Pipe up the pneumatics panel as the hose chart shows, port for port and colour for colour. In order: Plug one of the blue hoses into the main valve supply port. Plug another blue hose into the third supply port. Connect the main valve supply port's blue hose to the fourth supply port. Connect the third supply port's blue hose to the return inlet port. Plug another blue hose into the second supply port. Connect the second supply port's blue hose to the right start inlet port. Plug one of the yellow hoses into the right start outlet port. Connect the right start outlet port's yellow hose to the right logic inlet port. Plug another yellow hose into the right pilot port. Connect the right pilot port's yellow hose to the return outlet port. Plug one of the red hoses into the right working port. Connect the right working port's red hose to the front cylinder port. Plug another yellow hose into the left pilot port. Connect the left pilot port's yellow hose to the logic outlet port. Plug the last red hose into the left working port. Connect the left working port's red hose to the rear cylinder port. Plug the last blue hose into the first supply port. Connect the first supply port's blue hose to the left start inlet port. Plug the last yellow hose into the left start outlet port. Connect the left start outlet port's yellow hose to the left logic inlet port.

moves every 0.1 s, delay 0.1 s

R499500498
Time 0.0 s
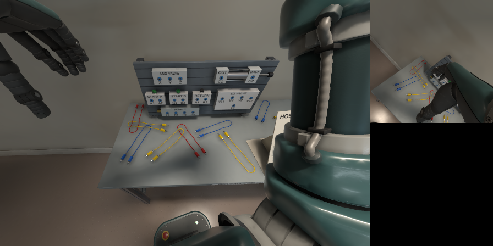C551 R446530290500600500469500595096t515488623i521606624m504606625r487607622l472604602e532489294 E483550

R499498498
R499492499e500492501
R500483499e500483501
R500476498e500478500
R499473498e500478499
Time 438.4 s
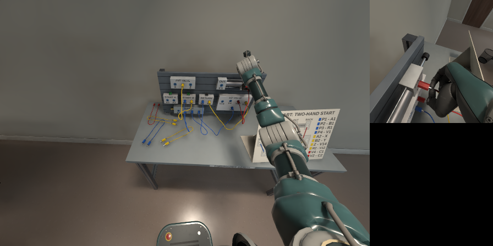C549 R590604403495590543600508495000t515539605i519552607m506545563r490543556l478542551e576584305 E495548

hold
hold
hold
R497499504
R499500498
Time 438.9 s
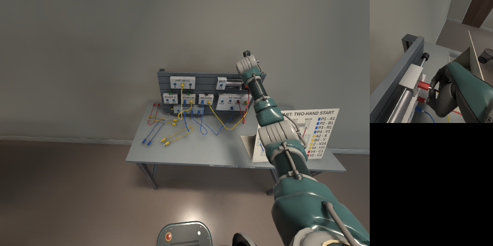C549 R590604403495590544600508495000t515539605i519552608m506545563r490543556l478542551e576584304 E495548

R499500496
R498500496
R496499497
hold
Rt505516491
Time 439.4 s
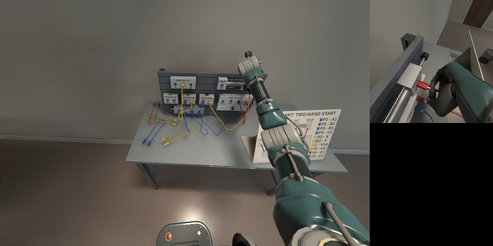C549 R590604400495590544600508495000t516541604i520550607m506545562r490543556l478542551e578586301 E495548

hold
hold
Rt504512493i503488491m500500502r500499501l500500501
Rt502500498i500501497m500500504l501499504
Rt501490502i498513500m500498509r500498505l501498507
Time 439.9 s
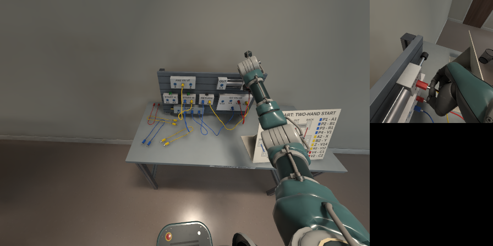C549 R590604400495590544600508496000t516541604i519550607m506545563r490543556l478542552e578586301 E495548

Rt501487503i498516501m500499506r500498509l500498504
Rt500487503i498515501
Rt500493501i499507501m500500502l500500502
Ri500501500m500500504r500500502
Rt500501499
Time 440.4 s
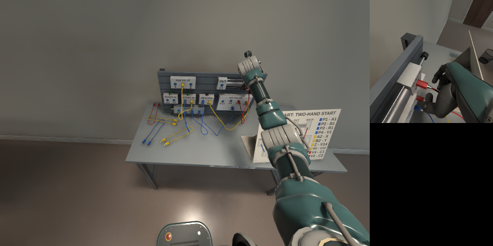C549 R590604400495590544600508496014t517526607i517568608m506543572r490540566l478540558e578586301 E495548

Rl501500501
R499498498
R499494496
R499488492
R499481488
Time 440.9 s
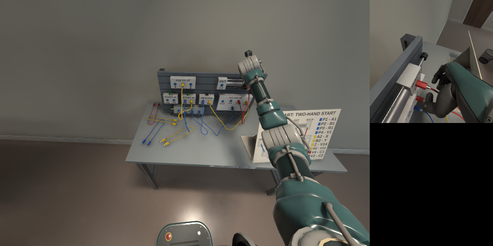C549 R590602399495590544600508496013t517527606i517567607m506544574r490540566l479540559e579585301 E495548

R499477486
R498481489
R498491494
hold
hold
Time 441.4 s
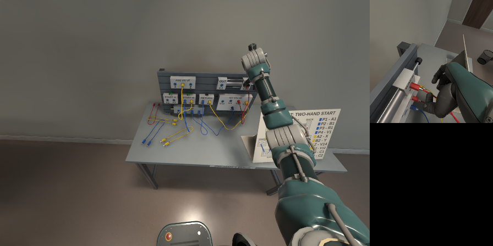C549 R590595395495590544600508496013t517527606i517567607m506544574r490540566l479540559e581585300 E495548

hold
Re507492499
Re513485498
R500498498e515481498
Re514480498
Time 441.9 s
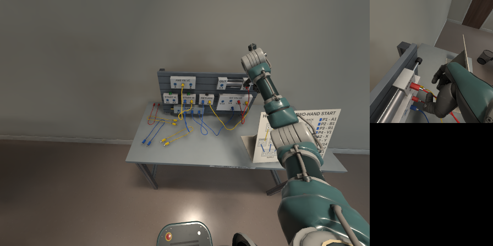C549 R590595395495590544600508496013t517527606i517567607m506544574r490540566l479540559e584582299 E495548

Re513480498
Re511481498
Re510480498
Re509479498
Re508479498
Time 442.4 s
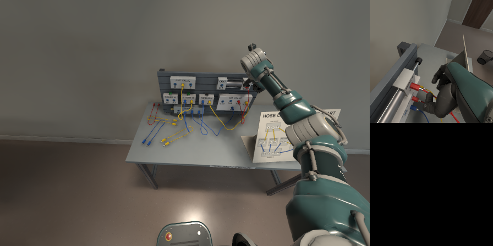C549 R590595395495590544600508496013t517527606i517567607m506544574r490540566l479540559e592570298 E495548

R498499499e506479499
Re504480500
hold
hold
R499499498
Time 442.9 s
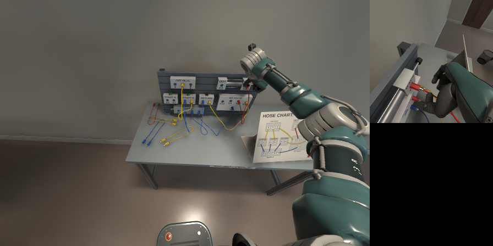C549 R590595396495590544600508496013t517527606i517567607m506544574r490540566l479540559e594562297 E495548

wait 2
R498497483500499499500t500499500i500501500
R497496466500497499500
R497495451500495499500
R493496444500493500500
R485502442499490500500e531498461
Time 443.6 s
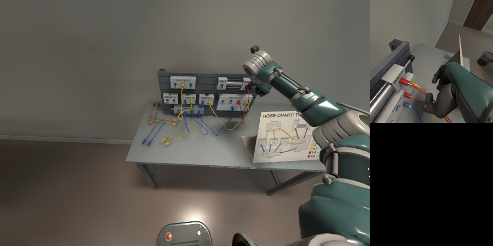C549 R589594381494590544600507501014t517527606i517568607m506544574r490540566l479540559e606563284 E495548

R476508443499487499500e528497460
R469514447499484499500
R464518451499482500500
R460522456499481500500
R456523461500480500500
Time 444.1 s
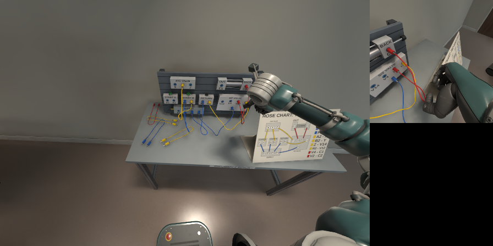C549 R577599356485590541597506524014t517527606i517568607m506544574r490540566l479540559e616563270 E495548

R451524470500478500500
R447525480499477499500
R444526491499477499500e492510516
R443526498500478500500
R443525502500478500500
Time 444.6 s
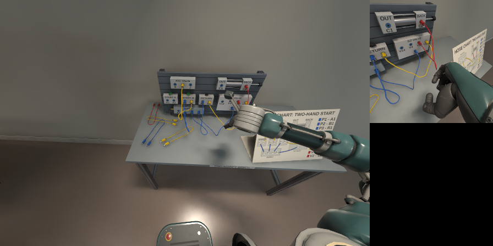C549 R548614342470591530578505562014t517527606i517568607m506544574r490540566l479540559e613569273 E495548

R443526502500477500500
R443525503501477500500
R443525502501478500500e477517524
R443525502500478500500e475515524
R443525503501478500500e474514523
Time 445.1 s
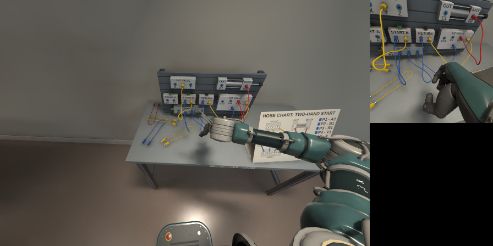C549 R517627343461591516547504588014t517527606i517568607m506544574r490540566l479540559e601578287 E495548

R443525503501477501500
R443525504501477501500
R444526505501477500500
R446528508501476500500e466511520
R454532515501473501500e469503519
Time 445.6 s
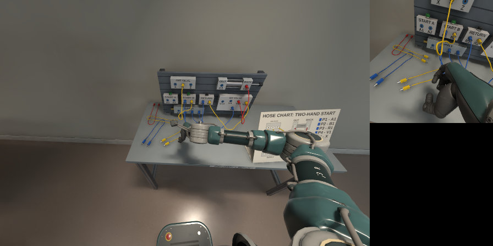C549 R487642344458591499506504600014t517527606i517568607m506544574r490540566l479540559e584586298 E495548

R465534522501470501500
R481531526501473501500
R492527526501477501500
R498525521501481502500
R499524515502485502500
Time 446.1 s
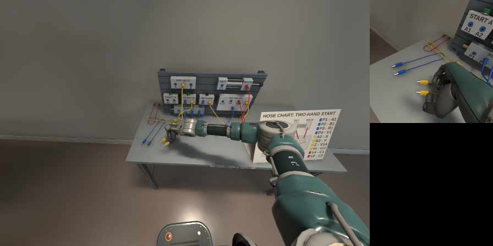C549 R475659354462590479459504591014t517527606i517568607m506544574r490540566l479540559e570581307 E495548

R500516509502492501500e484496507
R500506503
hold
hold
hold
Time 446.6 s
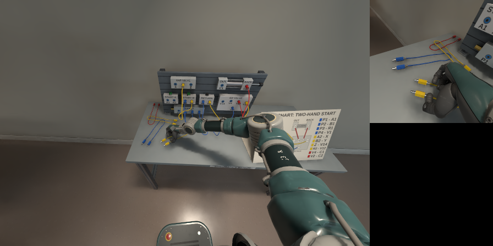C549 R475664358463590477449502586014t517527606i517568607m506544574r490540566l479540559e566580309 E495548

R489505502501502500500
R478511505501503500500
R473514506501504500500
R476513506501504500500
R486512504
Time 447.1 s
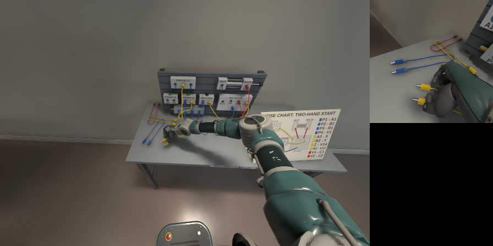C549 R467669360462590479453501588014t517527606i517568607m506544574r490540566l479540559e556585309 E495548

R495512502
R497508504
R495505507e486503501
R494505508t499500500
R495507506
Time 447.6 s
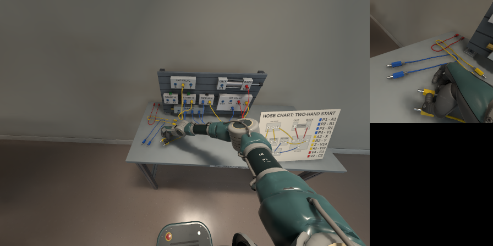C549 R463673363461590480454500589015t519526606i517568607m506544574r490540566l479540559e551588310 E495548

R498508501t498500500
R501508496
R501503496
Rt499499501
hold
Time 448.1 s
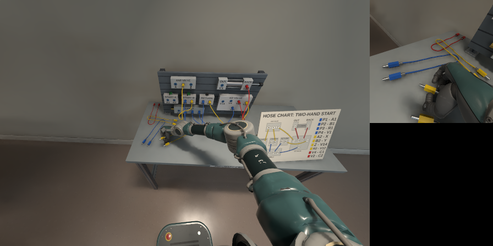C549 R463675365461590480454500589014t518527606i517568607m506544574r490540566l479540559e548590309 E495548

Rt498498501i499499501
Rt499501501i500498501
Rt499504501i500496501
Rt500504500i501495500
Rt500504500i501495500
Ri500495500
Ri500495500
Rt499502501i500496501
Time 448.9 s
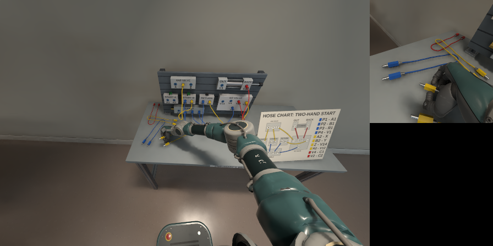C549 R463675365461590480454500589007t518531606i518562607m506544574r490540566l479540559e548590309 E495548

Rt499503500i500496500
Rt499501499i500499499
Rt500505497i501495497m500500498r500500497l500500499
Rt501509495i502492495m500500497l500500497
Rt500509496i501491496m500500497r500500497l501500497
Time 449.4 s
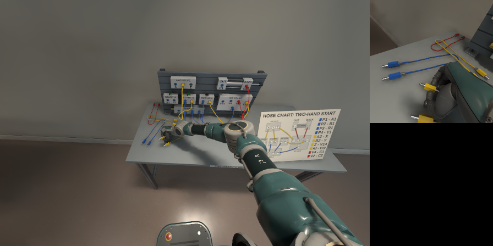C549 R463675365462590480454500589004t518533605i518559606m506544573r490540565l478540558e548590309 E495548

Rt500509497i501490497m500500497r500500497
Rm500500497r500500497l501501498
Ri502491496m500500497l500500498
Rt500509496m500500497r500500497l500500498
Rm500500497l500500498
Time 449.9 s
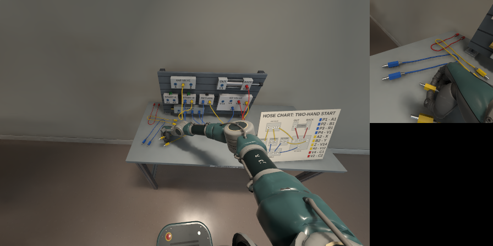C549 R463675365461590480454500589002t519534606i519558607m506544568r490540561l479540554e548590309 E495548

R499500496
R499491493m500500497r500501498l500501498
R499480490
R499467490500503500500t501507496i500493497m500501498r500501498
R500461489499506501500t501504498i500496499m500501498r500501498l500501499
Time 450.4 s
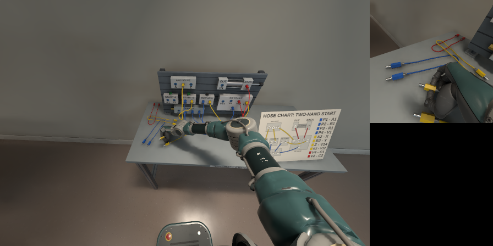C549 R463672363462590480454500589002t518534606i519558607m507544564r490541558l478541552e551586310 E495548

R500452491499510502500t501503498
R500443493499513502500t501504497i501495498r500501499
R500437496499516503500t501506497i501494497r500502499e521485499
R500437497499517503500t501507496i501493496e516482500
R499438496499517503500t501508496i502492496e511482501
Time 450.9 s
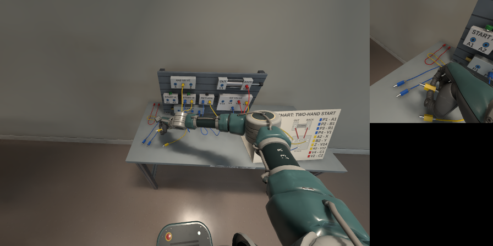C549 R463642360454588489476500597003t518534606i519558607m507545562r490543556l478542551e565576310 E495548

R499438496499517503500t501509495i502491495e508480502
R500438497500517504500e504479503
R500438497500517504500t501511495i501490496e500476504
R499438496500517503500e496473505
R498438496500517503500e490471506
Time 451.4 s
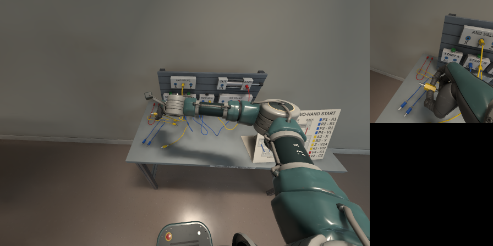C549 R463612360447585503505499600003t518534606i519558607m507545562r490543555l478542551e568567311 E495548

R498438496500517503500e488470506
R499438496500517503500e485471505
R501438495500517502500e487468503
R505439494501516502500e488466501
R515447489501514502500
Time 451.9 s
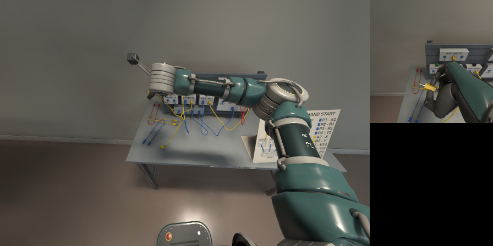C549 R464575359446581523539499592003t518533607i519557607m507545562r490543555l478542551e561548313 E495548

R528454485501511502500
R537471483500507501500
R540487483500502500500
R537498485e539501485
R531501487499498500500t502512493
